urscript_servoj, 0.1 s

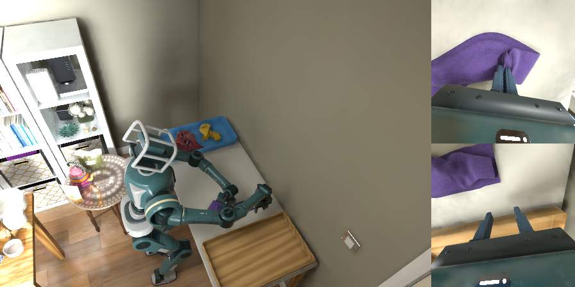R joints 83 24 -90 47 -93 83 -68, 620 -234 846, 0 0 -100, 100 4 0, 46. L joints 71 -15 -89 51 -101 95 -60, 421 -110 794, -19 14 -97, -77 60 23, 3. Torso joints 356. Base. Camera -39 -993 2451, 28 62 -73, 93 -36 4
servoj([1.4404, 0.4147, -1.5784, 0.8258, -1.6205, 1.4433, -1.1916]) # right
rq_move(148) # right
servoj([1.2467, -0.2692, -1.5594, 0.8927, -1.7597, 1.6583, -1.0548]) # left
rq_move(248) # left
set_torso([0.356])
set_base([0.000, 0.000, 0.0000])

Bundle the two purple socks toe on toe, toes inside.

servoj([1.4407, 0.4147, -1.5786, 0.8260, -1.6206, 1.4434, -1.1925]) # right
servoj([1.2477, -0.2742, -1.5593, 0.8813, -1.7594, 1.6575, -1.0611]) # left
rq_move(213) # left
